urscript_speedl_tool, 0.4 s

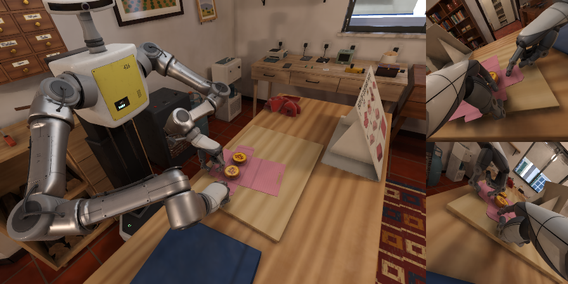R -30 581 407, 13 97 19, 56 -23 80, 0, tips 27 86 102, 32 126 128, 5 44 71, -11 41 63. L -44 552 541, 9 97 -21, -94 15 32, 10, tips 16 -30 124, 18 -67 124, 7 -47 80, -11 -43 72. Base. Camera 581, -5 61 79, 100 8 0

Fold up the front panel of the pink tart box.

speedl(in_tool([0.000, 0.000, 0.000, 0.00, 0.00, 0.00]), a=5) # right
rq_move(255) # right
set_thumb([0.000, 0.000, 0.000]) # right
set_index([0.000, 0.000, 0.000]) # right
set_middle([0.000, 0.000, 0.000]) # right
set_ring([0.000, 0.000, 0.000]) # right
speedl(in_tool([0.002, -0.003, -0.008, 0.00, 0.00, 0.00]), a=5) # left
rq_move(255) # left
set_thumb([0.003, -0.006, -0.003]) # left
set_index([0.000, 0.000, 0.000]) # left
set_middle([0.000, 0.000, 0.000]) # left
set_ring([0.000, 0.000, 0.000]) # left
set_base([0.000, 0.000, 0.000])
